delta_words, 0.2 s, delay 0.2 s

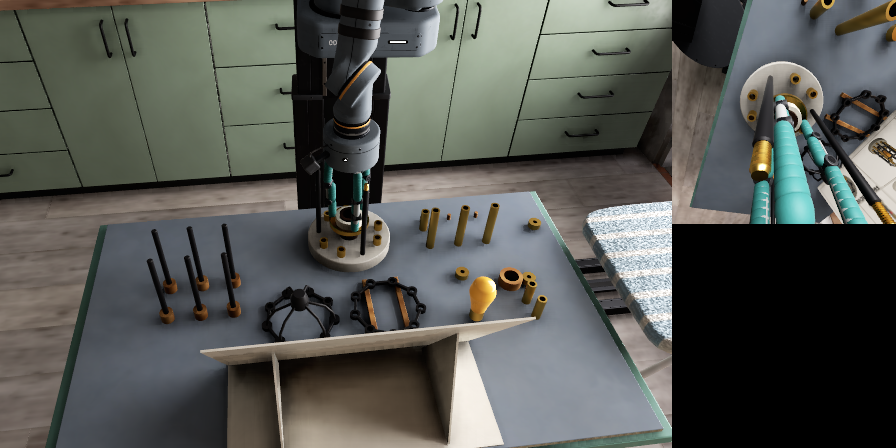R 32 771 843, 0 100 0, 97 0 -23, 53. Base. Camera 863, 0 69 72, 100 -1 0

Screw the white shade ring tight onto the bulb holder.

R down 1 open 15 B500500500
